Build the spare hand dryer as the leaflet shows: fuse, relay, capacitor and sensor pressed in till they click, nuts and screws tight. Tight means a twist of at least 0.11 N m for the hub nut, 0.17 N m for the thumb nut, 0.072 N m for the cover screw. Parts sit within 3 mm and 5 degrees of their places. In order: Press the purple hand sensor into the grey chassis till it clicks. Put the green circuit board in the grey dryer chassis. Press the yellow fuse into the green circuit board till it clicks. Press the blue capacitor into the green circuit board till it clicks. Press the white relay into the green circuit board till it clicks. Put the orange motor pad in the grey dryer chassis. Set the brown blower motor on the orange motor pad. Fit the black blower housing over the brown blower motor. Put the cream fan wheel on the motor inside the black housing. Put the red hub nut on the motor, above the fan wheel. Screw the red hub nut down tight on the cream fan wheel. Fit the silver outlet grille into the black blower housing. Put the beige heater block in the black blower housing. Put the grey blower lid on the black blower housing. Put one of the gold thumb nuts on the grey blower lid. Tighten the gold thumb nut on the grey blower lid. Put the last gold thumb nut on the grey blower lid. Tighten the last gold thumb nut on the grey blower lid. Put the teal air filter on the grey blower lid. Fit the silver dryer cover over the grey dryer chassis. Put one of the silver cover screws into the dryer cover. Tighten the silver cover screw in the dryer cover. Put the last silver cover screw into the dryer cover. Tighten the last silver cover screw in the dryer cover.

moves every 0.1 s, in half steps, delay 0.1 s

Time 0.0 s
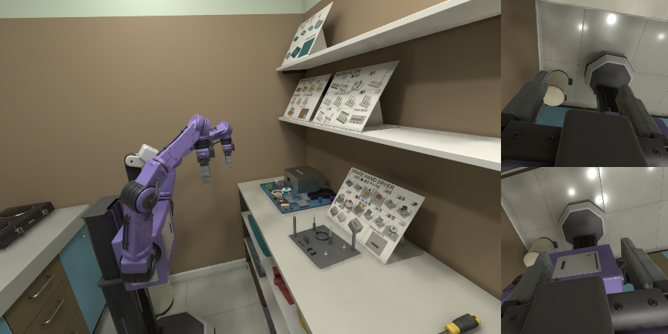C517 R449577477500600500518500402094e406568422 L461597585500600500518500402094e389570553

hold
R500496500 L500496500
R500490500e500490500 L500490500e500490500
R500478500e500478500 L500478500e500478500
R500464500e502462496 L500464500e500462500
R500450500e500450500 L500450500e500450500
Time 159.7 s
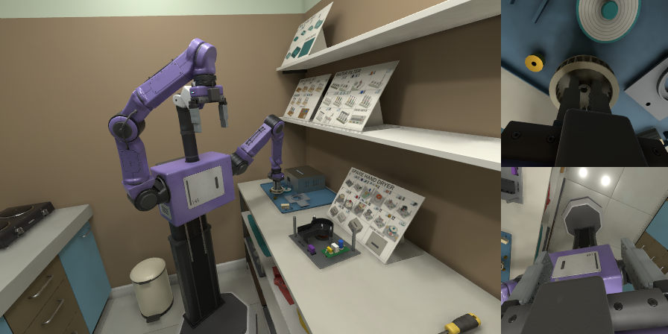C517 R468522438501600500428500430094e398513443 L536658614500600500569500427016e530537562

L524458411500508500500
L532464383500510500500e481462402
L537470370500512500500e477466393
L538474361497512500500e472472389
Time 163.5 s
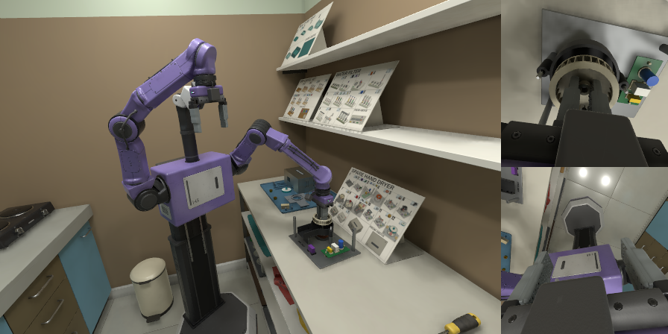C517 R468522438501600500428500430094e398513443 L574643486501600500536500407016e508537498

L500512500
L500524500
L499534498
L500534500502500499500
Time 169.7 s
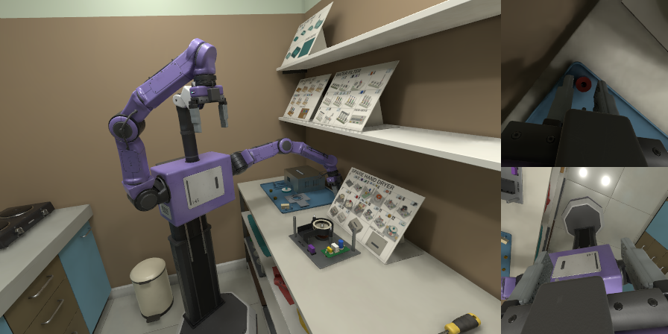C517 R468522438501600500428500430094e398513443 L628662577520596479427500431030e544573571

hold
hold
L500502500500500500492
hold
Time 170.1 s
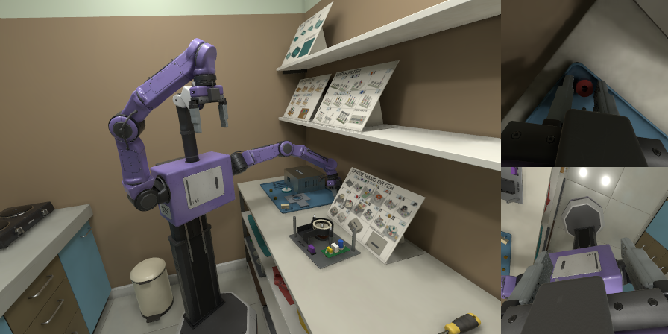C517 R468522438501600500428500430094e398513443 L628665578521595479427500431030e544575571

hold
L500500500500500500492
hold
hold
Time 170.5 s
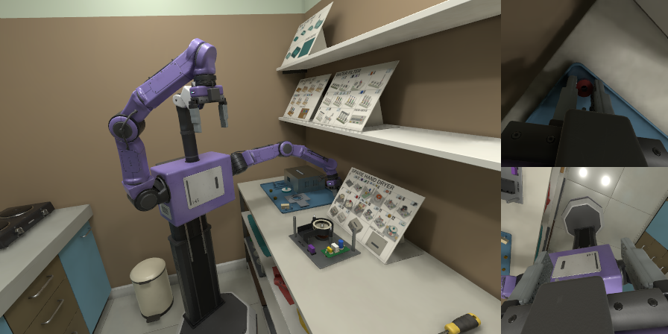C517 R468522438501600500428500430094e398513443 L628665577520596479427500431021e544575571

hold
L500500500500500500492
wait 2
L499478498
L499458498
L499446498
L497448500
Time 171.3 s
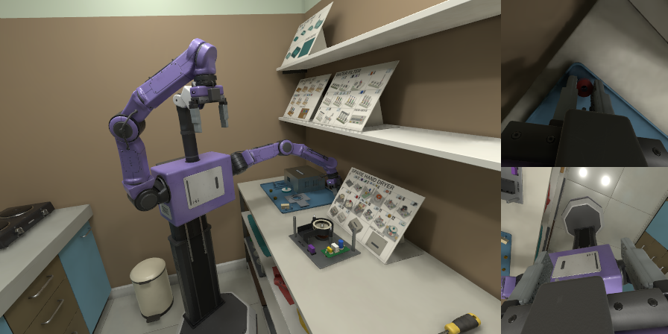C517 R468522438500600500428500430094e398513443 L628660577521595479427500431021e543571571

L498464501
hold
hold
hold
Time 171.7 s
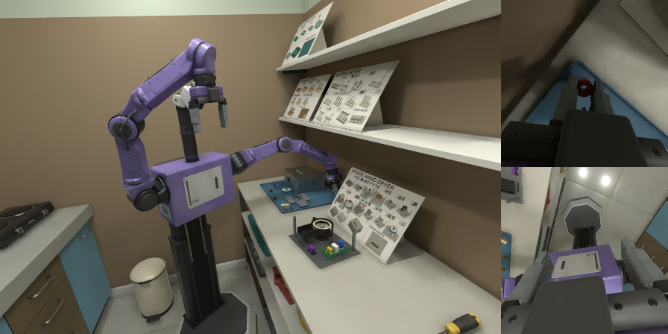C517 R468522438501600500428500430094e398513443 L628656578520596479427500431021e543569572

hold
hold
hold
hold
L479488485500496500500
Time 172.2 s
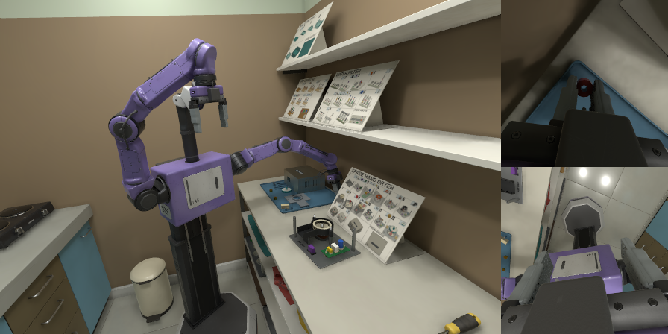C517 R468522438501600500428500430094e398513443 L628656578520596479427500431021e543569572

L459478470500492500500
L427468447500486500500e466382483
L402466433500482500500e455366468
L385466420500478500500e447366457
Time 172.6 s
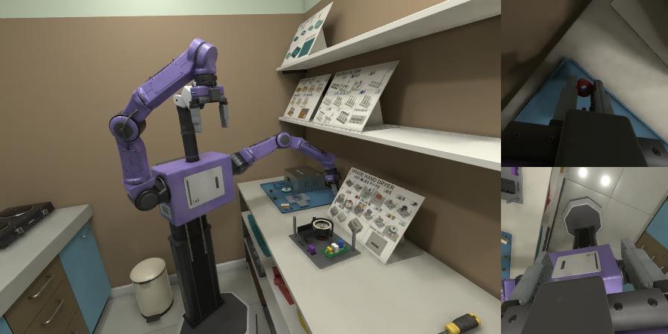C517 R468522438500600500428500430094e398513443 L622654572522595479430500428021e538554570

L381470413498476501500e444378449
L383474407498474501500e442394441
L390476399500474503500e444408432
L397476392500474503500e447420423
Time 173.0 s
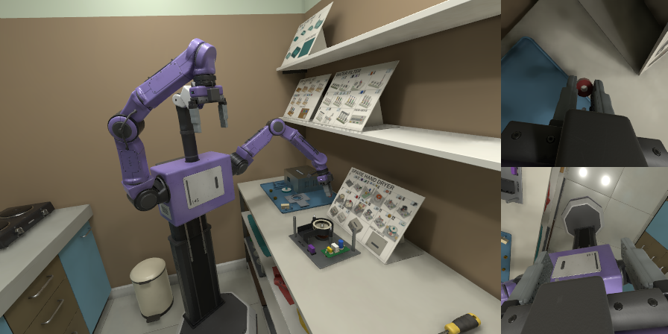C517 R468522438500600500428500430094e398513443 L603648557525595482442501419021e530537561

L403474383500474503500
L411474377500474500500
L418476372500474500500
L427476368500474500500
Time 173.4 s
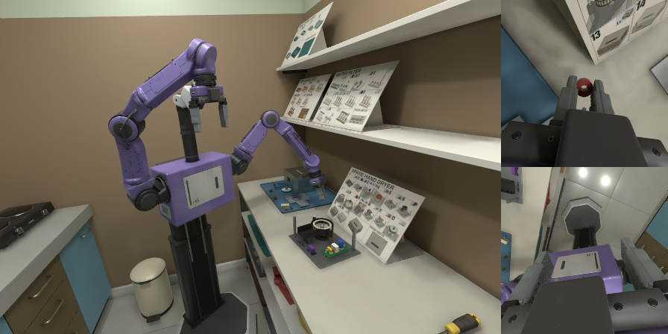C517 R468522438500600500428500430094e398513443 L590645541527595486452501412021e521526548

L434476365498476501500
L444476361498476501500
L450480359498476501500
L459484354498476501500
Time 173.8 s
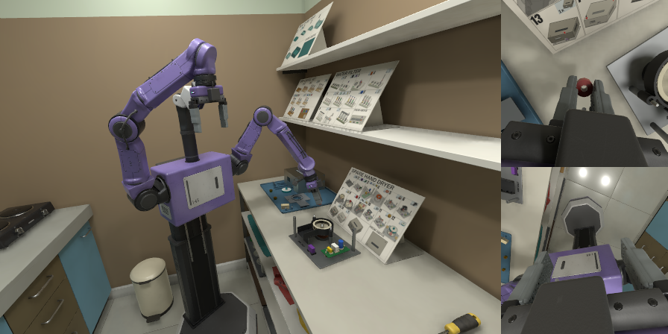C517 R468522438500600500428500430094e398513443 L580640518529595490466500406021e512522529

L465490353500476500500
L473502357500478500500
L480512366500480500500
L486518392498484501500
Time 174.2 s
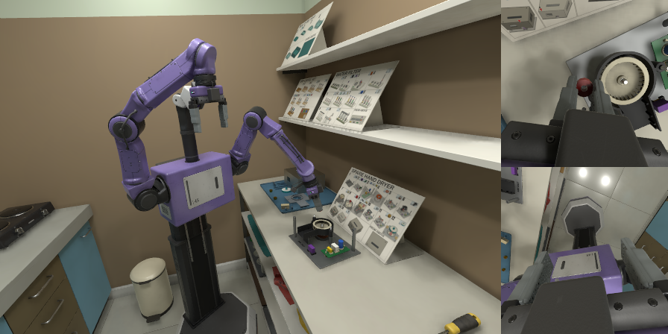C517 R468522438501600500428500430094e398513443 L576639499530595494477501403021e502526508

L493518421497488500500
L496514454
hold
L499502491500498500500
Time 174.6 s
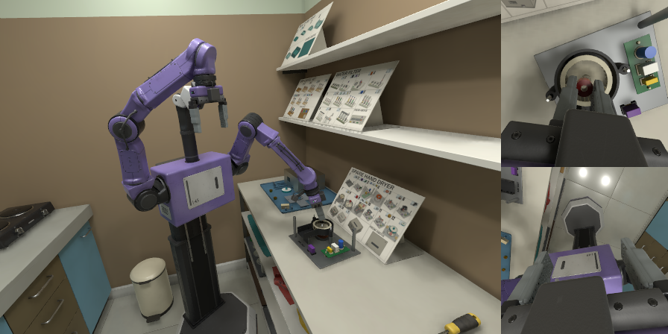C517 R468522438501600500428500430094e398513443 L574642486531595495483500401021e500530501

hold
hold
L500500500500500500500
L501502502
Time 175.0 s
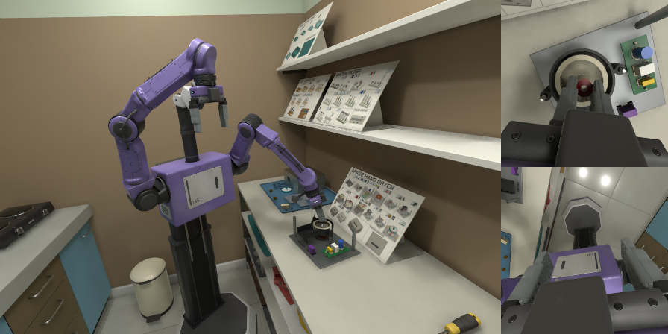C517 R468522438501600500428500430094e398513443 L574642486531595495484500401021e499530500

L501514504
L501526504
L501532504
L501532502
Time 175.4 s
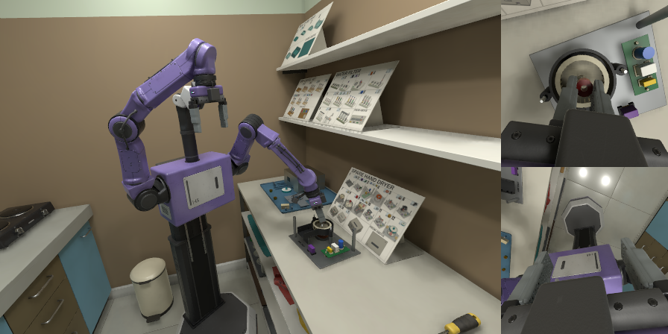C517 R468522438501600500428500430094e398513443 L574644486531595495484500401021e501531500

L501522502
L500512500
hold
hold
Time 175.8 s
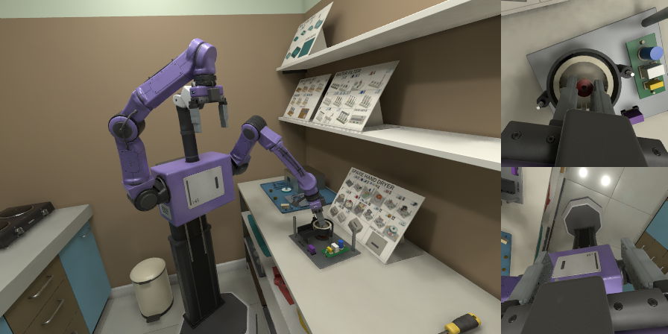C517 R468522438501600500428500430094e398513443 L574648486531595495484500401021e503532500

hold
hold
L500502500501500502515
L500500500500500503509
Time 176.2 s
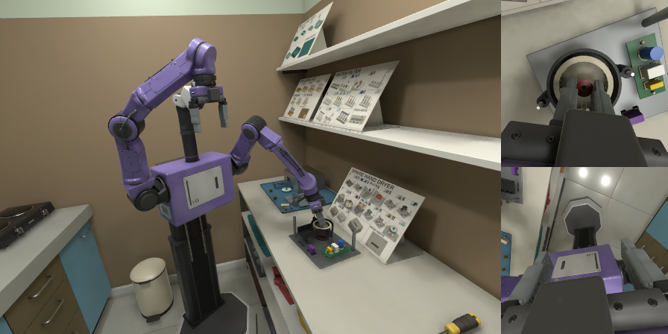C517 R468522438501600500428500430094e398513443 L574648486531595495484500401021e503532500

L499502498502500513500e508508494
L499502498503500525500
L499504498506500535500
L497504500506500540500
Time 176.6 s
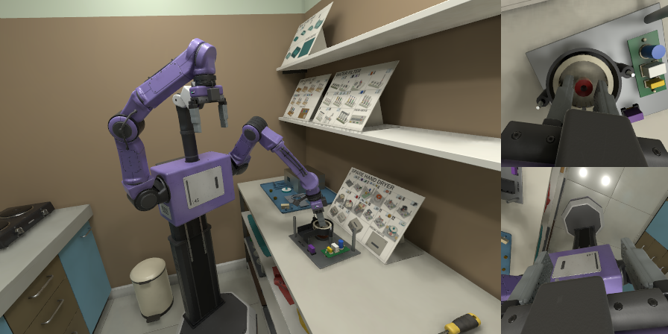C517 R468522438501600500428500430094e398513443 L574648486521598497484500401030e505534499

L500504503506500540500
L500502503505500534500
L500502503505500524500
hold
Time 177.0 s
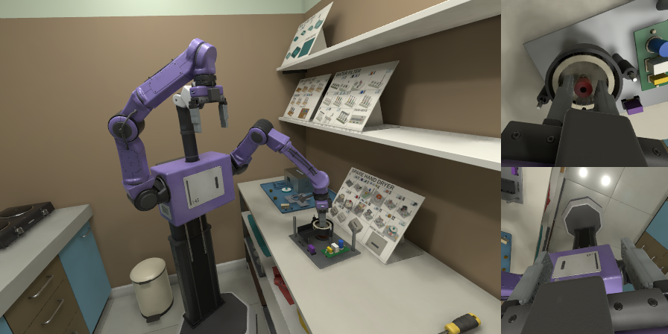C517 R468522438501600500428500430094e398513443 L574649486502600500484500401030e512537500

hold
hold
hold
hold
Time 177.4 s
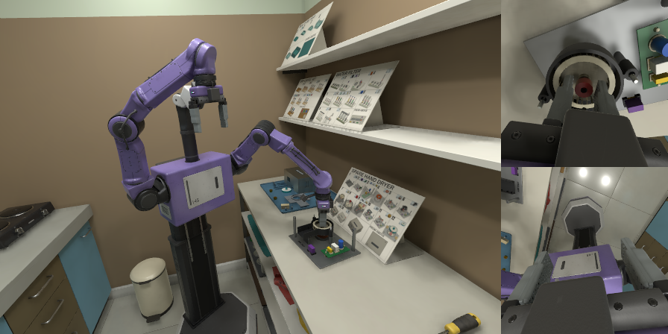C517 R468522438501600500428500430094e398513443 L574649486500600501484501401030e513538500

L500502500498542501492e506496508
L500502500498586501500
L500502500498624501492
L500502500499638498500
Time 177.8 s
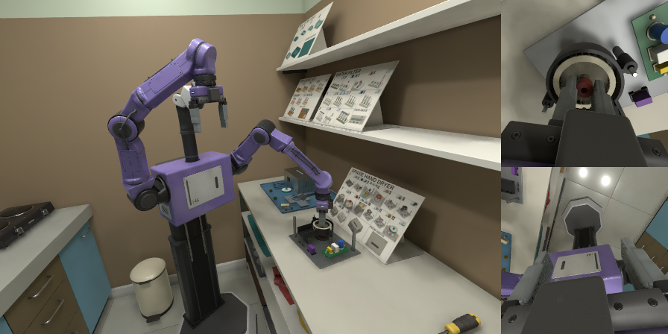C517 R468522438501600500428500430094e398513443 L574649487500600500445500417021e514537502

L500500500499644498500
L499500498500644500500
L499502498500646500492
L499502498500646500500e531494549
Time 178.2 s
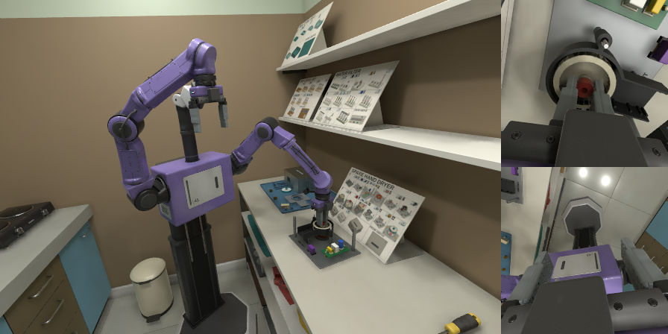C517 R468522438501600500428500430094e398513443 L574649487500600500405500469021e519535510

L499500498498646501500
L499500498498644501500
L499502498498644501500
L500500500500644500500
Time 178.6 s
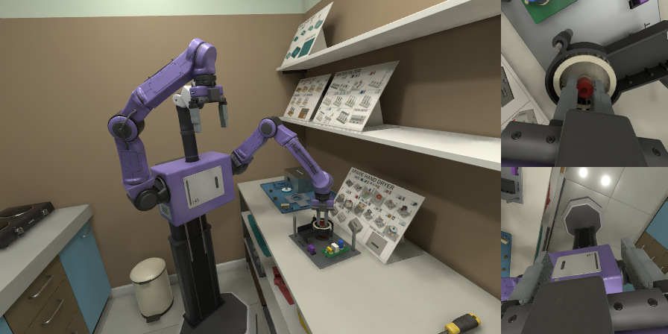C517 R468522438501600500428500430094e398513443 L574649486500600500410500544021e524534518

L500500500500646500500e533508555
L500500500500632500515
L498500501500560500510
L499498498498476501500
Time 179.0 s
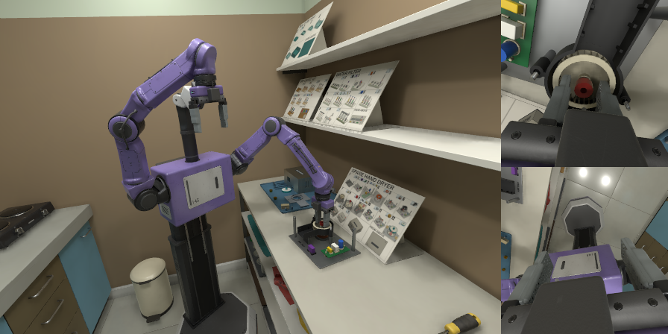C517 R468522438501600500428500430094e398513443 L574649486500600500459500591034e528536526

L499498498498406501500
L499498498500370500500
L499498498500358500500
L500500500500354500500
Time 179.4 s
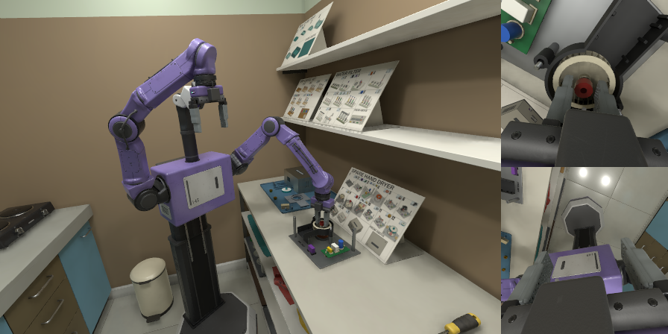C517 R468522438501600500428500430094e398513443 L574649486500600500417500556031e525535520

L501500502500354500500e465502441
L501500502500356500500
L500500500500356500500
L499498498500356500500
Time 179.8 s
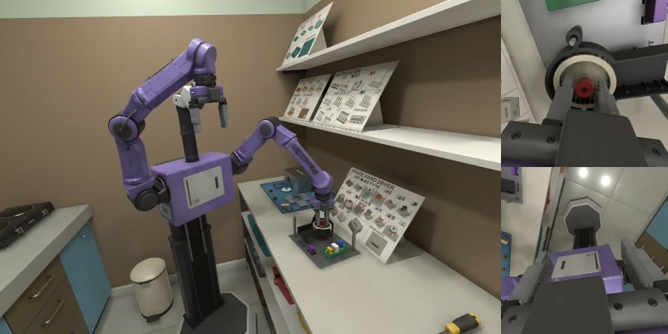C517 R468522438500600500428500430094e398513443 L574649487500600500402500482031e519535511

L499498498500354500500
L500500500500354500500e471514449
L501500502500354500500
L502500499498356501500
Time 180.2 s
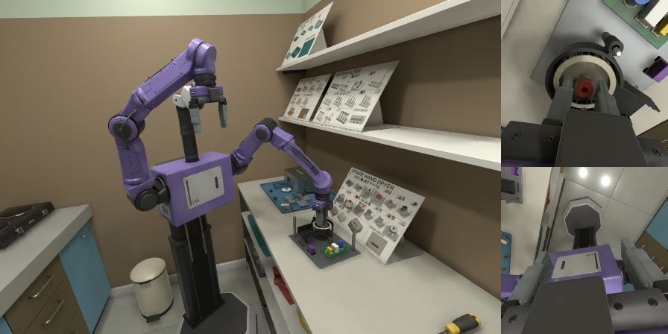C517 R468522438501600500428500430094e398513443 L574649487500600500443500418031e515537503

L500500500498356501500
L500500500498356501500e474522460
L500500500500354500500
L500500500500354500500
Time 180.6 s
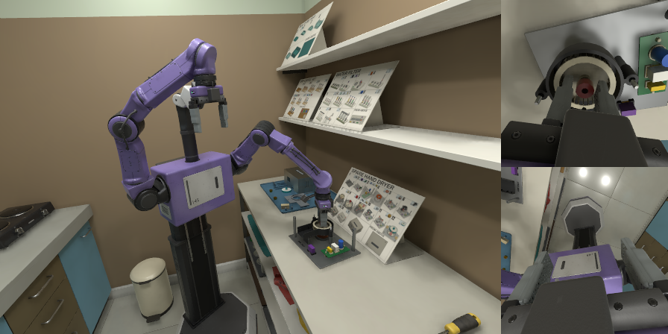C517 R468522438500600500428500430094e398513443 L574649487500600500516500401031e511540497

L499500498500354500500e485512479
L500500500500354500500
L500500500500354500500e498502497
L500500500500362500500
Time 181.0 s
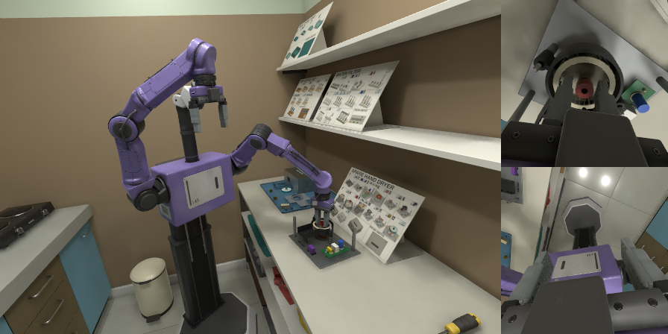C517 R468522438501600500428500430094e398513443 L574649486500600500586500449031e509542494

L500498500500398500500e502498503
L500500500500448500492
L500500500500518500500
L500500500500576500492
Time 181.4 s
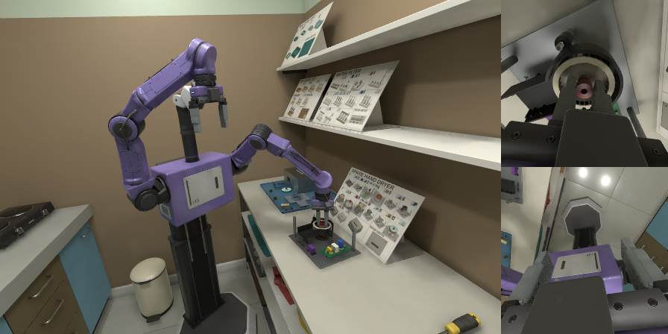C517 R468522438501600500428500430094e398513443 L574649486500600500597500476023e509541495

L500500500500618500500
L500500500500636500500
L498500501500644500500
L500500500500644500492
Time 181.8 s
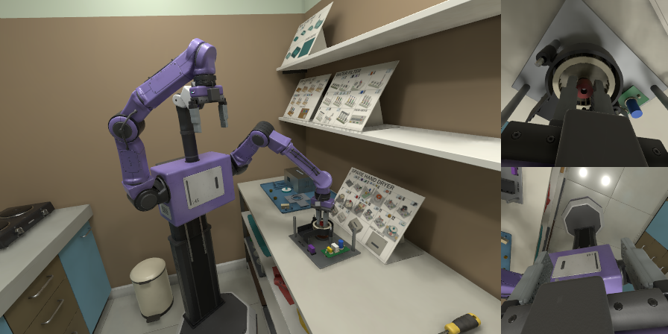C517 R468522438501600500428500430094e398513443 L574649486500600500555500417021e513538500

L498500501500646500500e525484538
L498500501500646500500
L498500501500646500500
L498500501500646500500
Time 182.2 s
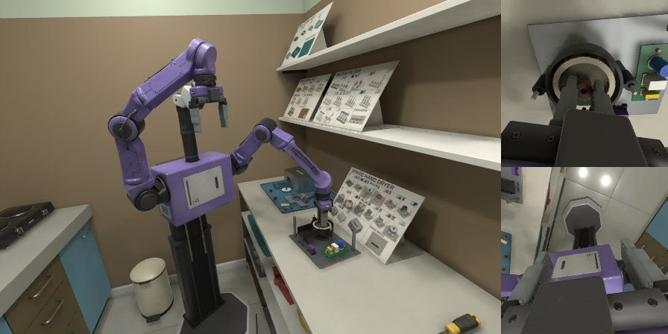C517 R468522438501600500428500430094e398513443 L574649486501600500481500402021e516536506

L498500501501646502500
L498500501501646502500
L500500503500646500500
L500500503500644500500
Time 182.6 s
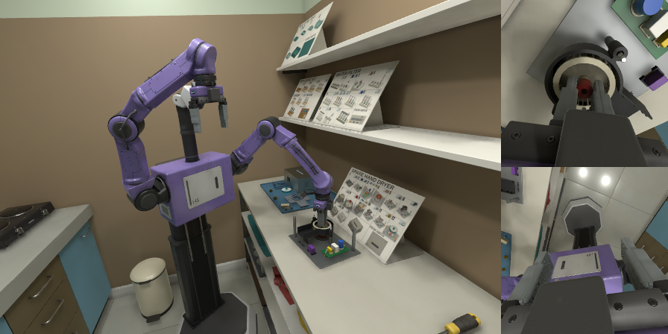C517 R468522438501600500428500430094e398513443 L574649486500600500424500436021e521534514

L500500503500644500500
L500500503500644500500
L501500502500646500500
L501500502500646500500
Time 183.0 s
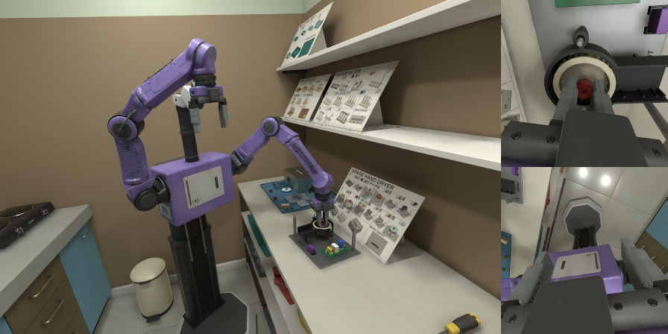C517 R468522438501600500428500430094e398513443 L574649486500600500400500507021e527535523

L501500502500646500500
L503500500499646498500
L502500499499644498500
L502500499499638498500
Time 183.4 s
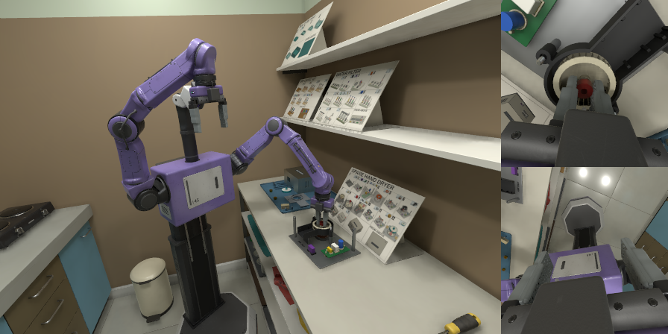C517 R468522438501600500428500430094e398513443 L574649487499600500434500575021e532538533

L502500499499602498500
hold
hold
hold
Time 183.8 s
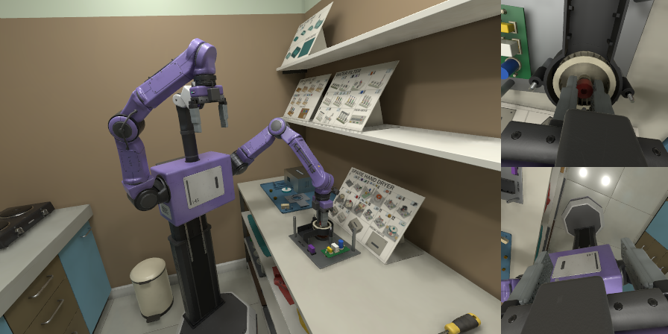C517 R468522438501600500428500430094e398513443 L574649487500600500472500596021e535540538

hold
hold
L502500499500458500515
L502500499500414500510
L502500499500378500500
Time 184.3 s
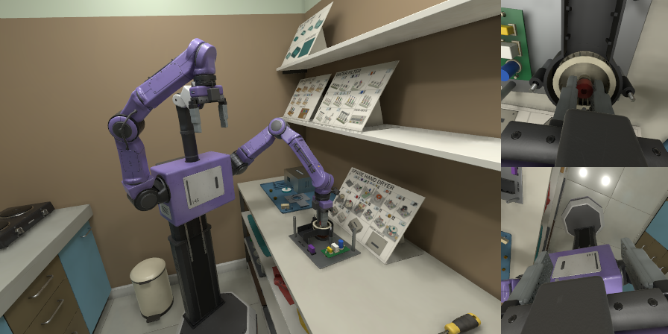C517 R468522438501600500428500430094e398513443 L574649487500600500458500591021e534539536

L500500500500362500500
L500500500500356500500
L500500500500354500500
L500500500500354500500
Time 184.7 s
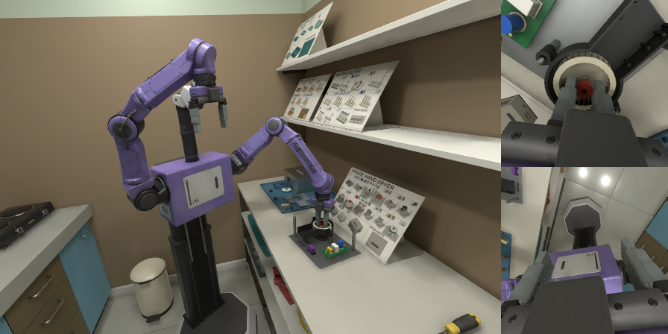C517 R468522438501600500428500430094e398513443 L574649486500600500412500547031e529536527

L500498500500356500500
L500498500500356500500
L500498500500356500500
L500500500500354500500e462502436
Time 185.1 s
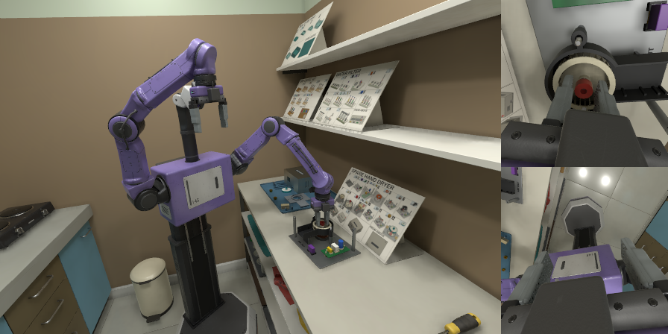C517 R468522438501600500428500430094e398513443 L574649486500600500407500463031e524534518

L500500500500354500500
L500500500501354502500
L500498500500356500500
L502498499500356500500
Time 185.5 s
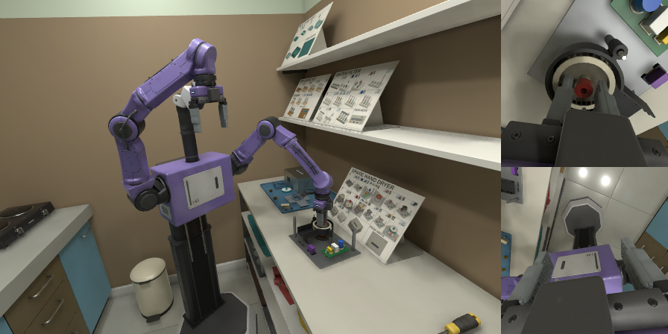C517 R468522438501600500428500430094e398513443 L574649487500600500451500413031e518535509

L500500500500356500500
L500500500500356500500
L500500500500354500500
L499500498500354500500
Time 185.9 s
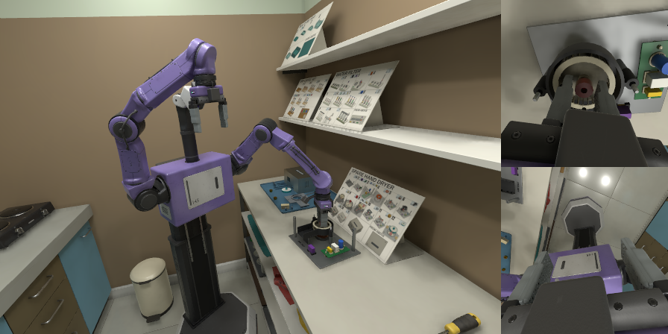C517 R468522438501600500428500430094e398513443 L574649487500600500535500406031e514537502

L500500500500354500500
L502500499500356500500
L500500500500362500500e477520465
L500500500500398500500
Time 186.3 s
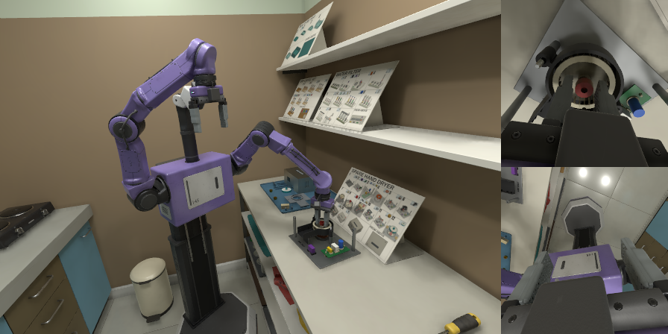C517 R468522438501600500428500430094e398513443 L574649487500600500586500449031e510540496

L500500500500446500492
L500500500500518500500
L500500500499576498492
L500500500499618498500
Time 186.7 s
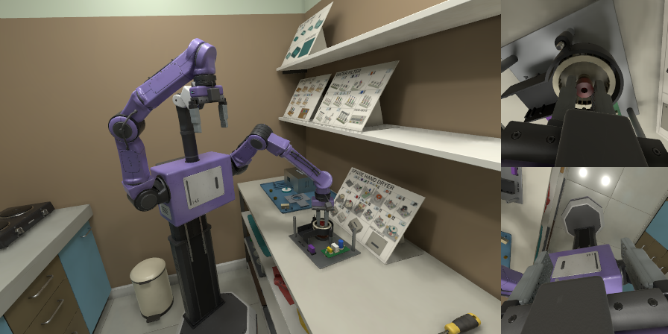C517 R468522438501600500428500430094e398513443 L574649486500600500596500472023e510541496

L500500500500636500492e521482532
L500500500500644500500
L500500500500646500500
L500500500500646500500
